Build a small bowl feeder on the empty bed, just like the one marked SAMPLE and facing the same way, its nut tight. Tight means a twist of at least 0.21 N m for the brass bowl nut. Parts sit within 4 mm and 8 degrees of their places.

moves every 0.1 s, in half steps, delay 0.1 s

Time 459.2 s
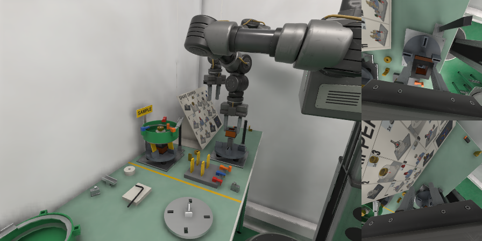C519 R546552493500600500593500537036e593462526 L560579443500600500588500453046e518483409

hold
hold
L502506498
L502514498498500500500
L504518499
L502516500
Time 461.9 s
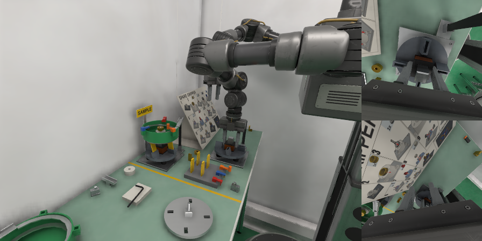C519 R546552494500600500593500537036e593462527 L560596444499600499588500453051e519498411

L502502500
L502496500
L502474500
L500450498
L495430493500500498500
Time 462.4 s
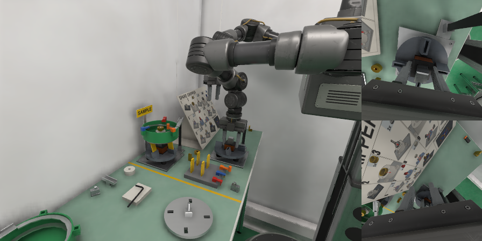C519 R546552494500600500593500537036e593461527 L560594444499600499588500453050e519494411

L484426484502500498500
L457438460507500495500
L432456435511500493500
L414476416515500492500e435486334
L411490412515500492500e444498317
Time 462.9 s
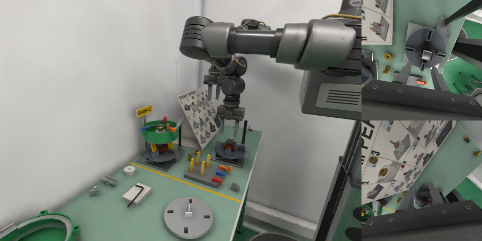C519 R546552494499600500593500537036e594462527 L549579432503600507588500453050e508484388

L418510417515500490500e465514326
L427522426513500492500e479530338
L441532442511500495500e492538374
L457532458506500497500e499536413
L471524474504500499500e503522450
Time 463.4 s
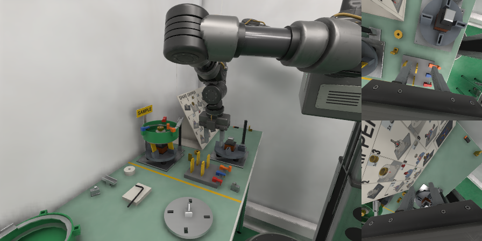C519 R546552493499600500593500537036e594462527 L533584415509598517588500453050e504491353

L484516484502500498500e502510470
L495510493
hold
hold
L500500500
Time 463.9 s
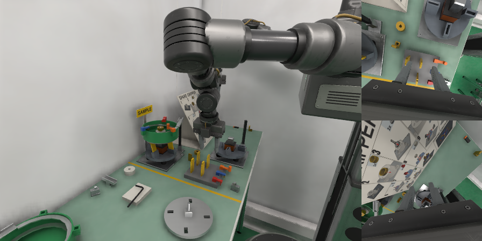C519 R546552494499600500593500537036e594462526 L531586413510598518588500453050e504492349

hold
L500512498500500500474
L500532498
L500548498
L498550502502500500500
L498540502
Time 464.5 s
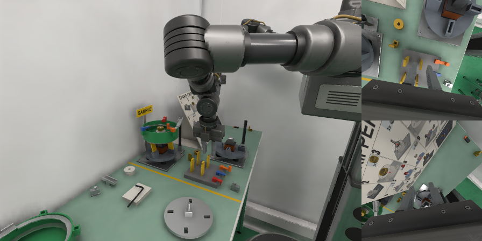C519 R546552493499600500593500537036e594462526 L530593413510598518588500453024e504498349

L500528500
L502516500
hold
hold
L500500500
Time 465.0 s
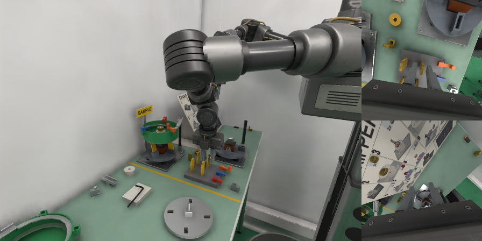C519 R546552494500600500593500537036e594462526 L530598413510598518588500453024e504501349

hold
L500500500500500500476
hold
hold
hold
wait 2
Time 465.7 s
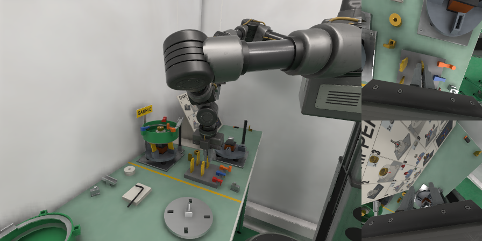C519 R546552494500600500593500537036e594462526 L530598413510598518588500453005e504502349

L500496500
L500480500
L502462500
L502446500
L502438502e498452500
L507420509e499436504
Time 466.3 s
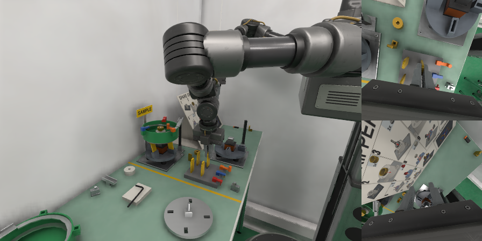C519 R546552494500600500593500537036e593461526 L530589413510598519588500453005e504495348

L514402518502500502500e502426512
L528392530501500504500e503420527
L541394544503500506500e507416551
L564428567505502509500
L580468583506500513500
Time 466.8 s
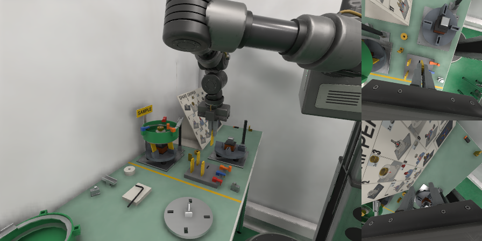C519 R546552493500600500593500537036e593462526 L538566422505598521588506453005e505476359

L591490591508500515500
L593494591508500515500
L593496589508500513500e563472676
L591506587508500513500
L575534572509500511500
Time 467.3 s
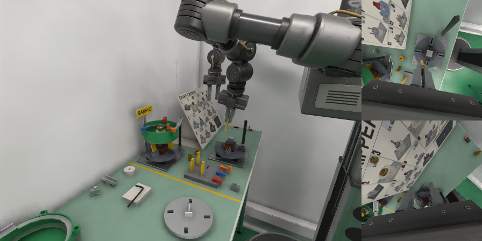C519 R546552494500600500593500537036e593461526 L560565445493596527587519454005e517471402

L555560554507500509500
L532566532
L516554518503500504500
L509538507
L508524503
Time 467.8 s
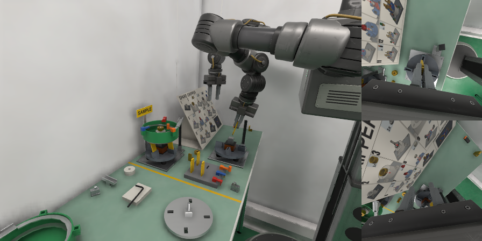C519 R546552494500600500593500537036e593461526 L568577453488595530585525454005e526483419

L504512501
L502504502
hold
hold
hold
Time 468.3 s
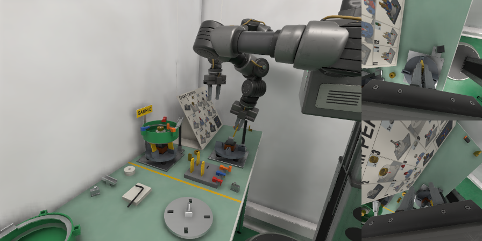C519 R546552494500600500593500537036e593461526 L569579454488594530585526454005e526485420

L500506500500498500500
L500514500
L498520500
L496518499
L496514501
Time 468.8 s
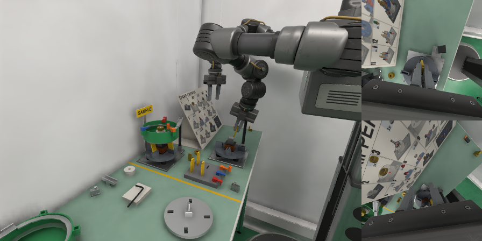C519 R546552494500600500593500537036e593461526 L569583454488595530586526455005e525488420

L498512502
hold
L498504498498498502500
hold
hold
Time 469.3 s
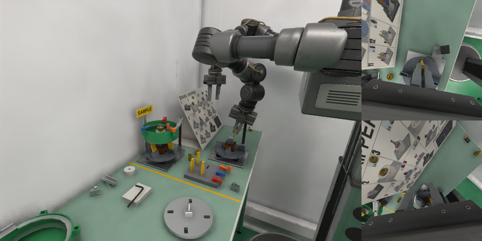C519 R546552494500600500593500537036e593461527 L568584454487594530586526456005e525489420

hold
L496510497
L494520497
L494524499
L494518499e498514498
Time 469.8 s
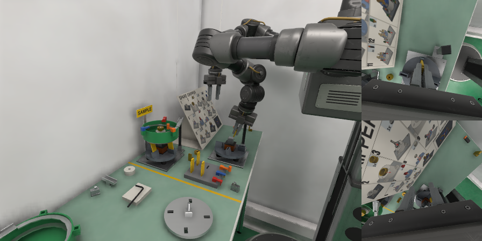C519 R546552494499600500593500537036e593461527 L568587454487594531586526456005e525492420

L496510497498500500500e498504500
Le500498500
hold
L498504498
hold
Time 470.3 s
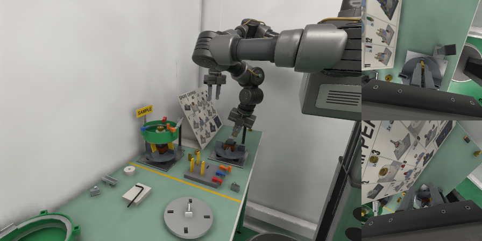C519 R546552494499600500593500537036e593462526 L568588455487594530586526455005e525493419

R497488508500504500500 L498504498498500500519
R493468525500512500500
R486444549500522500500e522464505 L501492496
R481424568500530500500e529446498 L507466495
R479412580500534500500e528438490 L502446486498500500500
R479406582500534500500e522444485 L485440474494500497500
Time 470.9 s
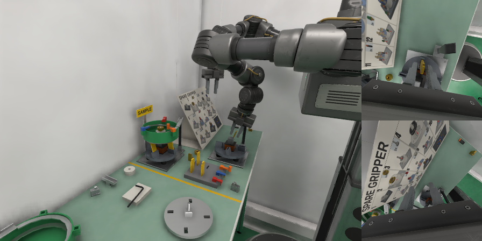C519 R542541504500600500598500522036e599452527 L568584454487595530586526455024e525487420

R481416570500530500500e513458481 L453448457490498497500
R481434552500524500500e507466479 L421466441487498494500
R485456534500516498500e503474478 L398486430483498492500
R489472521500510498500e500480482 L393498425481500491500
R496484512500506500500e502486488 L393508423481500491500
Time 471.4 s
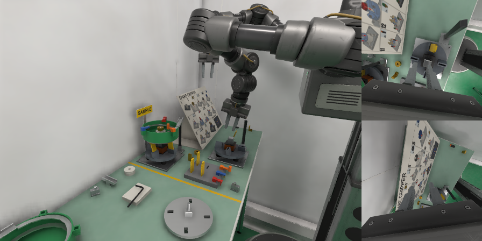C519 R538524518500600500600500501036e601444522 L552575441491598520587517454024e512479395

R501492506e501494494 L395518424481498491500
L401526428481498491500
L406532435483498494500
L423536445484500496500
L443536458488500496500
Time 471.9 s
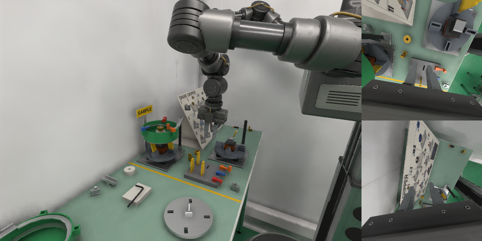C519 R538522519500600500600500499036e601443522 L528581423498600505588504453024e505483371

L465528473
L478520485496500499500
L489510492e500500500
hold
hold
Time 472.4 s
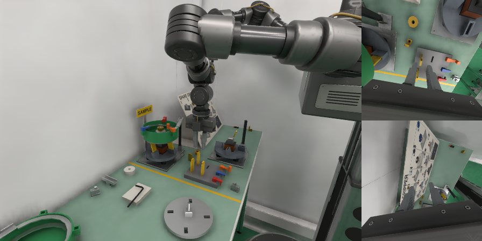C519 R538522519500600500600500499036e601443522 L521587418500600500588500453024e504486368

L500500500
hold
L500504500
L500524502
L500546502
L500554502
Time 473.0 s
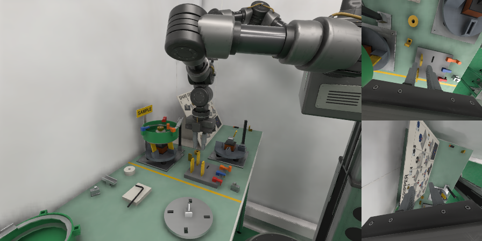C519 R538522519500600500600500499036e601443522 L521589418500600500588500453024e504489369

L500548502
L498536502
L500524500
L500510502
hold
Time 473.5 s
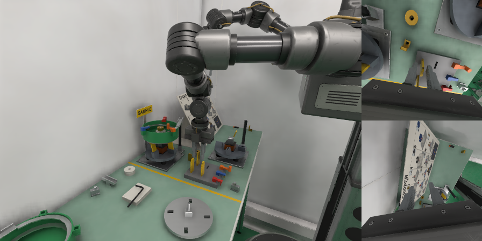C519 R538522519500600500600500499036e601443522 L521599418500600500588500453024e504496371

hold
hold
L500500500500500500476
hold
hold
hold
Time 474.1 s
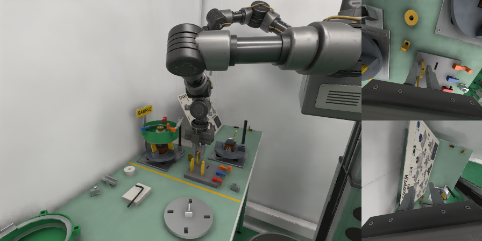C519 R538522519500600500600500499036e601443522 L520599418500600500588500453007e504496371

hold
hold
L500488500
L502470500
L502452500
L500442500e501450494
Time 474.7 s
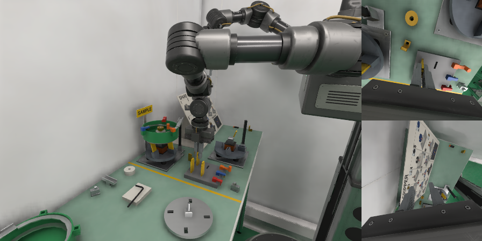C519 R538522519500600500600500499036e601443522 L521594418500600500588500453005e504492370

L509436509498514502500
L525430527494538503500
L542436546490562503500
L553448559486576502500
L558466564484582502500
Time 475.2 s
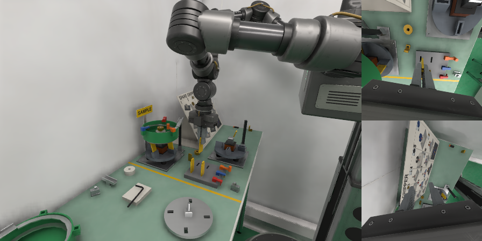C519 R538522519500600500600500499036e601443522 L526580424498600496571499429005e508479382

L560476566484584500500e549470619
L560486564484584498500e555474614
L561494560482584496500
L561504558483582494500
L557510560481578493500
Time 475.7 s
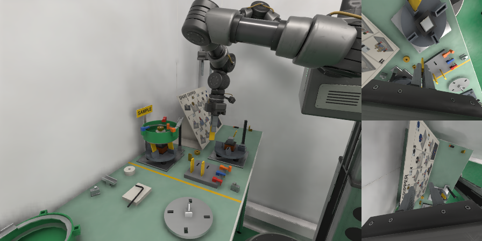C519 R538522519500600500600500499036e601443522 L540576440492598485506485401005e521474410

L547518553483568494500
L537520543487554494500
L523518527493538495500
L514514516494524497500
L507510507498512498500
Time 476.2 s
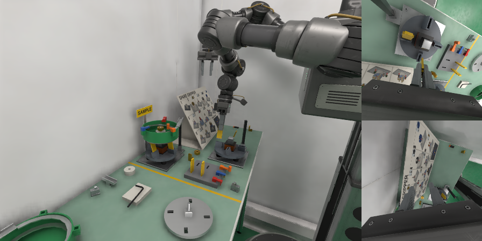C519 R538522519500600500600500499036e601443522 L550580451488597477458474413005e532477425

hold
L502500502500502500500
hold
hold
L501508496
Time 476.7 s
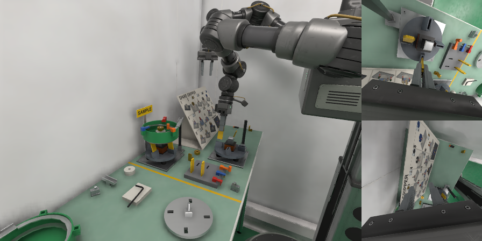C519 R538522519500600500600500499036e601443522 L551581452488597477456474414005e533478426

L499514494500502498500
L499518494
L497514496
L498512498
L498508498
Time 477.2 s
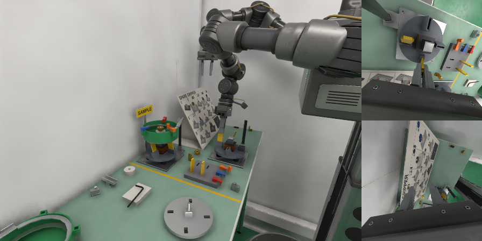C519 R538522519500600500600500499036e601443522 L550585451488597477454475415005e532480426

L500506498
hold
hold
hold
L498510498
L497520494
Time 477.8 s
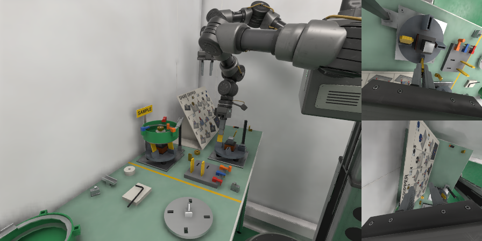C519 R538522519500600500600500499036e601443522 L550586451488597477455474415005e532482426

L497522494
L499518496
hold
hold
hold
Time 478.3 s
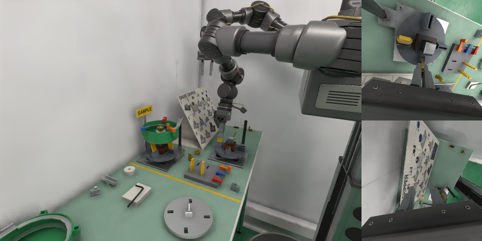C519 R538522519500600500600500499036e601443522 L550589450488597477455474415005e532484426

hold
L498508498498500500519
Le503500504
L500506498
hold
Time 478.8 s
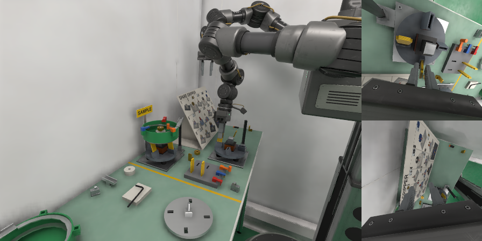C519 R538522519500600500600500499036e601443522 L549590450488596476455473415024e532484427

L504486503
L505464509
L499440506504492501500
L493428491506482503500
L479432459509462505500
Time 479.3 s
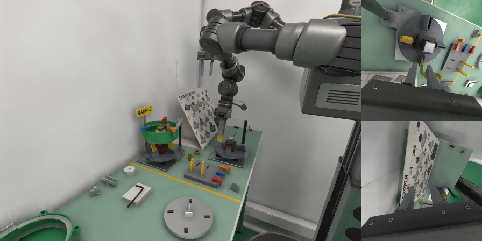C519 R538522519500600499600500499036e601443522 L549580450488597478460475412024e531477424

L463450427515438506500e434460406
L448470402519420507500
L444488392521414507500
L442496391519412507500
L443498394518410504500
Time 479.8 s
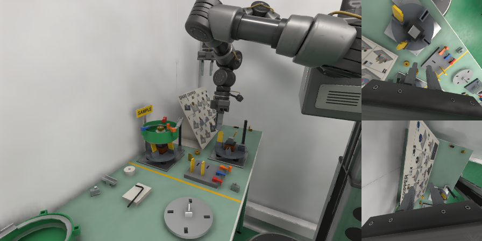C519 R538522519500600500600500499036e601443522 L538573428493599488522489403024e513472395

L445500398516410500500e450504342
L447506398516410498500
L450524407512418498500
L460548424508436497500
L473560448506456499500
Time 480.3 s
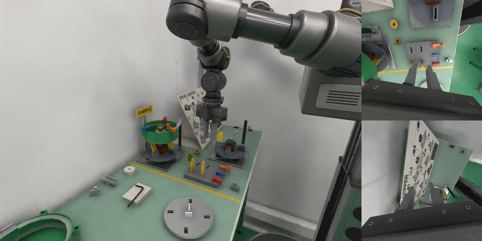C519 R538522519500600500600500499036e601443522 L526577404499600498580499440024e505478358

L484556470504472501500
L490540485502484500500
L495526491500492500500
L497516494500496500500
R500500498
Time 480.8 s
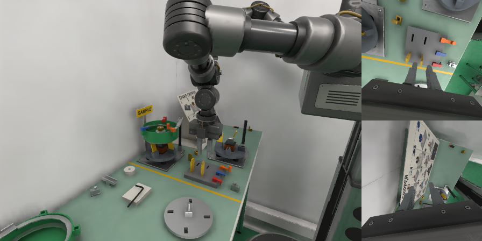C519 R538522519500600499600500499036e601443522 L523586400500600499588500452024e504486352

hold
hold
hold
hold
hold
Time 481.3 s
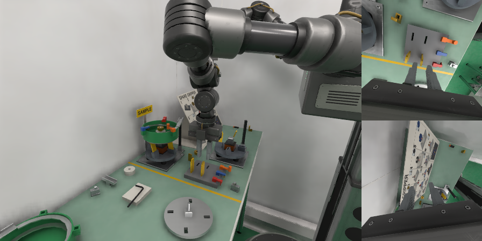C519 R538522519500600500600500499036e601443522 L523587399500600499588500453024e504486351

L500522502
L499544504e497530510
L499554504500500498500e497534510
L499546504
L502534500
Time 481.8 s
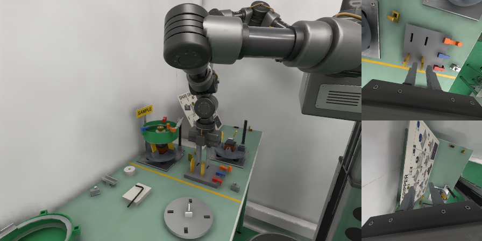C519 R538522519500600500600500499036e601442522 L523596400501600500588499453024e504492354

L504524499
hold
hold
L500500500
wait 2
L500500500500500500476
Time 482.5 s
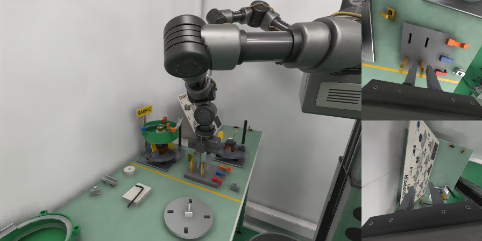C519 R538522519500600500600500499036e601443522 L523599400501600500588499453024e504495354

hold
hold
hold
hold
hold
L500490500
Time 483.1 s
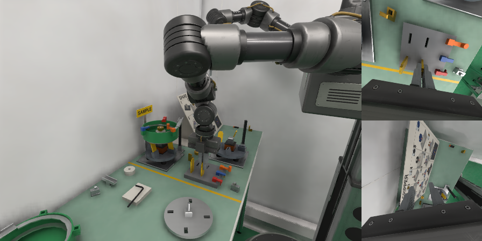C519 R538522519500600500600500499036e601443522 L523599400501600500588499453005e504495354

L502474498
L502458498
L502448500
L507438509
L515426522499500496500
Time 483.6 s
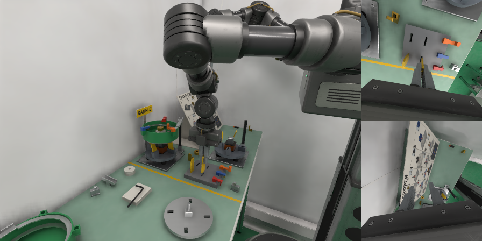C519 R538522519500600500600500499036e601443522 L524589400501600500588499453005e504488352

L535428543495500491500e504442549
L558440566492500487500e507452588
L574456584490500485500e510468610
L581472591490500483500e513486613
L577488589490500483500e518504611
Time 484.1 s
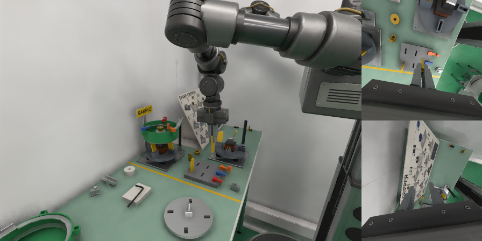C519 R538523519500600500600500499036e601443522 L537575417511599494588487453005e506478373

L572504582490500483500e521516604
L560514568494500485500e519524583
L546520552495500489500e516524563
L531518536499500494500
L521518521499500496500
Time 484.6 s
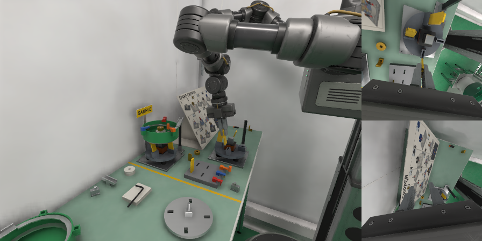C519 R538523519500600500600500499036e601443522 L551579433522597488585475454005e510483392

L511510510
L504506503
hold
hold
hold
L500506498500498500500
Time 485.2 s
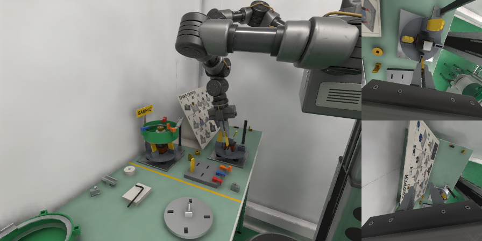C519 R538522519500600500600500499036e601443522 L552580434523597488585474454005e510484394

L501514496
L503520496
L502518498
L504516499
L504512499
